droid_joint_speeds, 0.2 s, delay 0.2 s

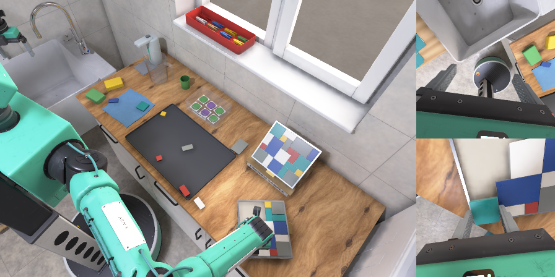R joints 61 116 -96 99 -82 57 -51, 219 -748 43, 0 -1 -100, 51 -86 0, 51. L joints 104 98 -79 123 -77 112 -116, 348 506 304, 0 0 -100, 59 -80 0, 110. Torso joints 697. Base. Camera -38 -731 1065, 48 29 -83, 52 -85 0

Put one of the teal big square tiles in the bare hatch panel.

[0.02, 0.00, -0.03, -0.01, 0.04, -0.03, -0.08, 0.58, 0.00, 0.00, 0.00, 0.00, 0.00, 0.00, 0.00, 0.00, 0.000, 0.000, 0.000, 0.00]
